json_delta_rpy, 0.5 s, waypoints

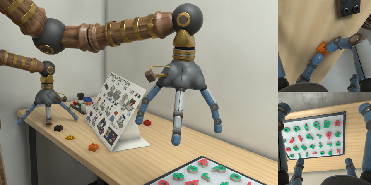R 630 26 269, 0 0 -100, 0 100 0, 195, tips 0 -110 179, 109 0 179, 0 109 179, -109 0 179. L -35 536 9, 0 0 -100, 51 -86 0, 18, tips 0 19 163, 142 0 161, 0 -19 163, -140 0 163. Base. Camera 635 -711 540, -16 96 -25, 98 17 5

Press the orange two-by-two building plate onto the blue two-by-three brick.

{"right": {"position": {"x": 0.0, "y": -0.2, "z": 0.0}, "thumb": {"thumb_x": 0.0, "thumb_y": 0.1, "thumb_z": 0.0}, "middle": {"middle_x": 0.0, "middle_y": -0.1, "middle_z": 0.0}}, "left": {"position": {"x": 4.1, "y": 8.6, "z": 17.2}, "rotation": {"roll": 0.0, "pitch": 0.0, "yaw": 1.5}, "grip": 0.02, "thumb": {"thumb_x": 0.0, "thumb_y": -1.1, "thumb_z": -0.9}, "index": {"index_x": -5.8, "index_y": 0.0, "index_z": 4.1}, "middle": {"middle_x": 0.0, "middle_y": 3.0, "middle_z": -2.1}, "ring": {"ring_x": 3.8, "ring_y": 0.0, "ring_z": 2.7}}, "base": {"forward": 0.0, "left": -0.1, "turn_left": 0.0}}
